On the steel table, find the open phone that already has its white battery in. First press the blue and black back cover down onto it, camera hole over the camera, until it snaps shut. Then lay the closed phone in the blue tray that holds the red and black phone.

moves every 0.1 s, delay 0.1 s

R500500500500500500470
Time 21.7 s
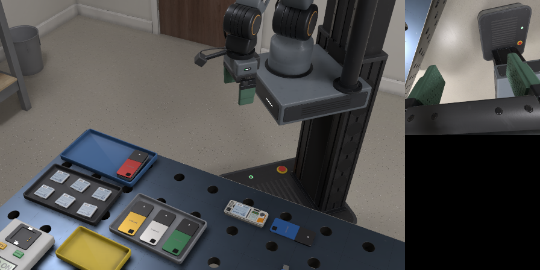C540 R523673506500600500468500595094e562585571

R502503494500496500500
R506508484500490500500
R510515471500480500500
R513520461500470500500
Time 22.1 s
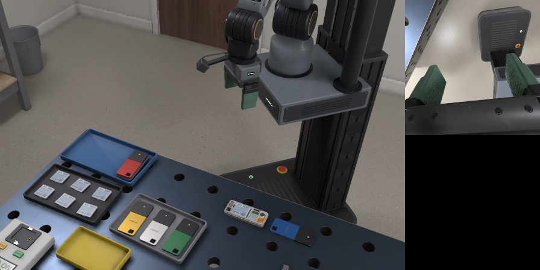C540 R525675501500600500459500591087e561586569

R515523456500463500500
R516524455500458500500
R516523456499455499500
R515522458499455499500
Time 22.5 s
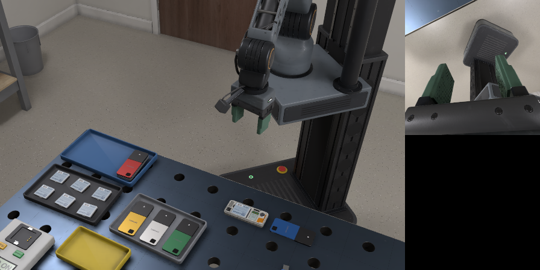C540 R532686480500600500412500548064e558594550

R514521459499455500500
R514520459499455500500
R514521459499454500500
R514521459500455500500
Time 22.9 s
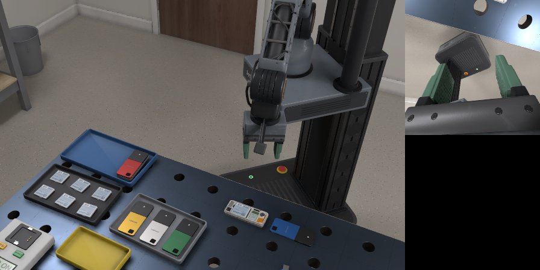C540 R538695463500600500401500484064e558605535

R514522457500455500500
R516523455499455500500
R515523455499458500500
R515522457499463500500
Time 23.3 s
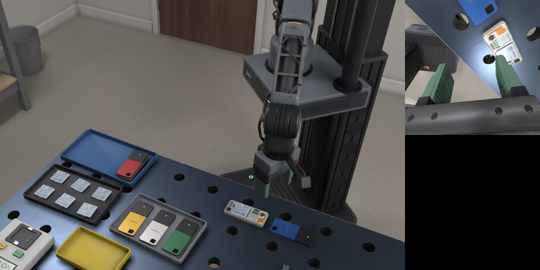C540 R544705445500600501430500428064e560622521

R512519464499472500500
R509514473499481500500
R505507484499489500500
R502503493
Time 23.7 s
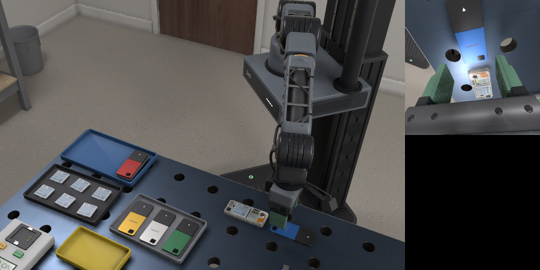C540 R548711433500600500455500411064e561637515

hold
hold
R500501500
R501507500
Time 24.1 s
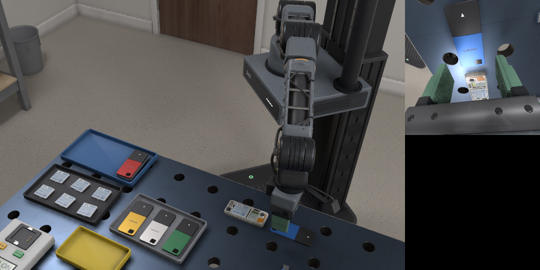C540 R548711432500600500456500410064e561640514

R501514501500501499500
R502519501
R501521500500501500500
R501518500
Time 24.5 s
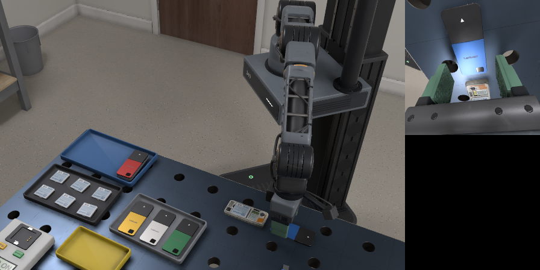C540 R549719433501600500455500411064e561644513

R500513500
hold
R500502500
hold
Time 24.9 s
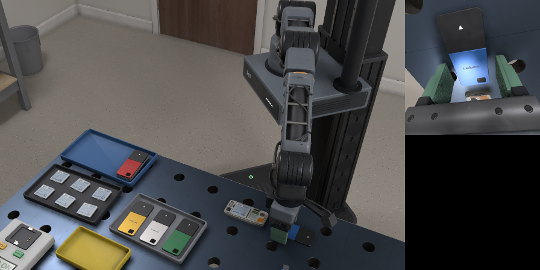C540 R549722432500600500455500411064e561646512

hold
R500500500500500500460
R500500500500500500460
R500500500500500500460
R500501500500500500460
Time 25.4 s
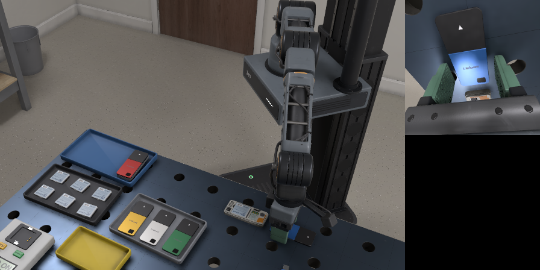C540 R549722432500600500455500411057e561645512

R500500500500500500460
R500500500500500500460
R500499501500500500490
R498491501500500500490
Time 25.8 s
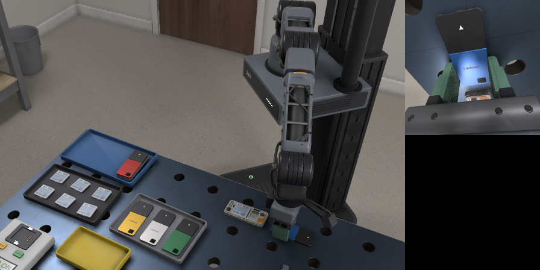C540 R549722432500600500455500411045e561646512

R493482503500500500490
R480482509500500499500
R467489516
R460497520500500499500
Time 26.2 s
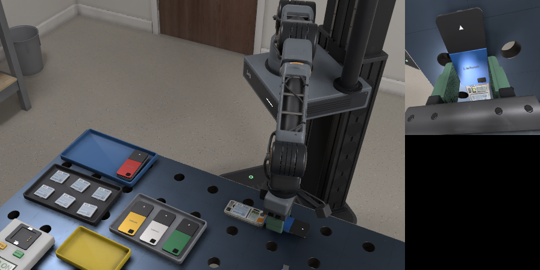C540 R544716435501600500455500411045e560640514

R460502520
R468504516500499499500
R477503511
R488502506500500500500
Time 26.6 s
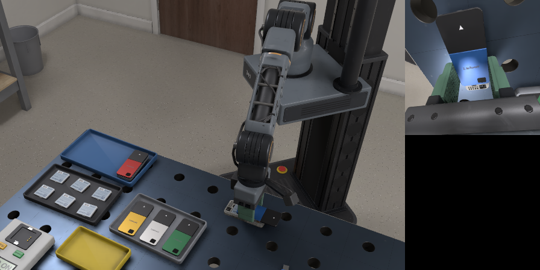C540 R528717443502600500456501410045e551634518

hold
hold
hold
R496499502
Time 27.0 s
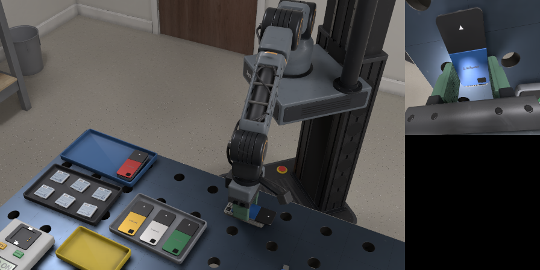C540 R527717444502600499456500410045e550634518

R491500505
R489501507500501500500
R490502506
R494503503
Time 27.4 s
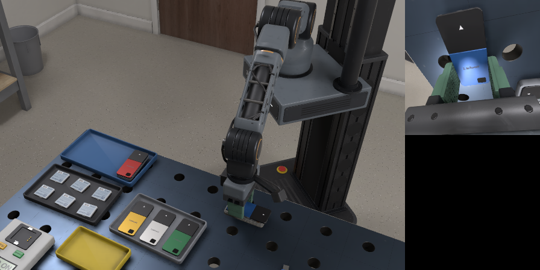C540 R523717446502600499455500411045e548633519

R498504501
R500504500
R500504500
R500504500
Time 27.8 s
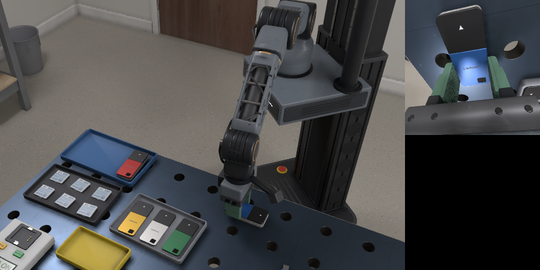C540 R522719446502600500455500411045e548634519

R500504500
R500504500
R500505500
hold
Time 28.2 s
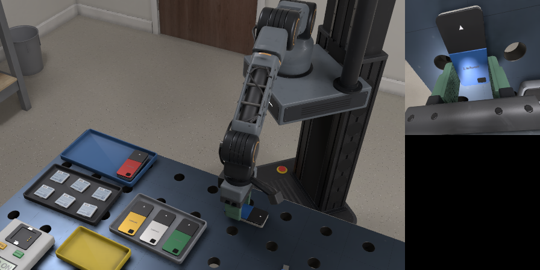C540 R522720446502600499455500411045e548634519

hold
R500498500
R500491500
R500481500
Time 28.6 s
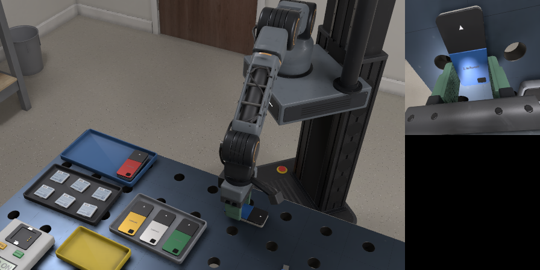C540 R522719446502600500455501411045e548634519

R500476501
R500484501
hold
hold
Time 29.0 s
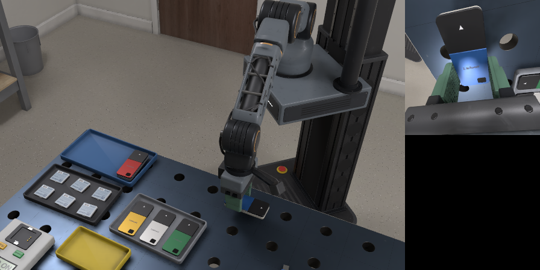C540 R522712446502600499455500411045e548630520

hold
R492498505
R482496511500501500500
R470495518500507500500
R462496523500515500500
